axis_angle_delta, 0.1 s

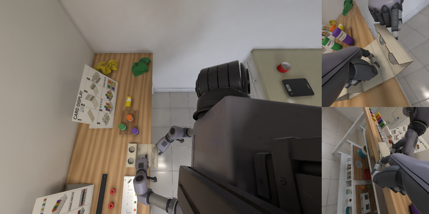R 168 -83 878, 25 0 -97, 46 88 11, 0, tips 33 78 94, 26 109 122, 5 40 64, -11 37 58, -27 36 54. L 267 56 892, 2 16 -99, -23 96 15, 0, tips 33 -78 95, 26 -109 122, 5 -40 64, -11 -37 59, -27 -36 54. Base. Camera 168 -54 1854, 5 -34 -94, -99 -14 0

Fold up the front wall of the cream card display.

right position: 1.9 0.2 -1.0; rotation: -0.35 0.25 -0.90 0.3; thumb: 0.0 0.0 0.0; index: 0.1 0.2 -0.1; middle: 0.0 -0.1 0.1; ring: 0.0 0.0 0.1; little: 0.0 0.0 0.0
left position: -0.9 0.5 -1.2; rotation: 0.88 0.31 -0.37 3.2; index: -0.2 1.7 0.4; middle: 0.0 0.0 0.0; ring: 0.0 0.0 0.0; little: 0.0 0.0 0.0
base: 0.0 0.0 0.0
